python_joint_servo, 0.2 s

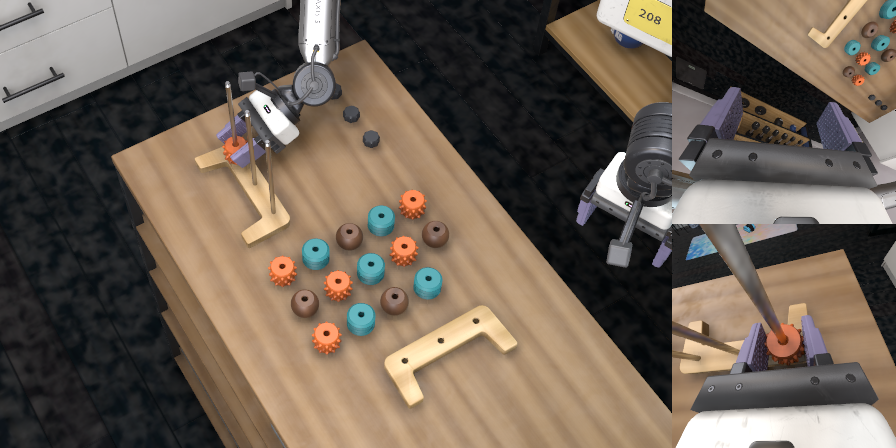R joints 77 75 -123 99 -18 -48 -52, 509 -562 43, 83 -37 -42, -41 -91 0, 42. L joints 92 24 -65 96 94 -115 73, 508 89 385, 0 0 -100, 0 -100 0, 94. Torso joints 356. Camera 1292 206 1516, -44 -31 -85, -58 81 0
right.servo_j([1.337, 1.307, -2.146, 1.730, -0.321, -0.844, -0.905])
right.gripper.move(0.042)
left.servo_j([1.601, 0.419, -1.139, 1.672, 1.649, -2.009, 1.277])
left.gripper.move(0.094)
torso.move(0.356)

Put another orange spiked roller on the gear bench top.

right.servo_j([1.368, 1.336, -2.138, 1.763, -0.289, -0.836, -0.957])
right.gripper.move(0.028)
left.servo_j([1.600, 0.419, -1.139, 1.673, 1.649, -2.008, 1.278])
